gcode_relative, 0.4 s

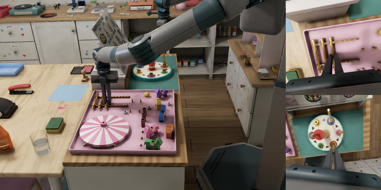R 613 -88 926, 0 0 -100, 24 -97 0, 9. L 669 406 783, 0 0 -100, -87 -49 0, 9. Base. Camera -224 1376 1570, 49 -71 -50, -84 -54 -5

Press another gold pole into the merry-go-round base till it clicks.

T1 G91 G1 X-0.9 Y-0.1 Z-4.9 A0.0 B0.0 C0.0 S0.0
T2 G91 G1 X0.0 Y0.0 Z0.0 A0.0 B0.0 C0.0 S0.0
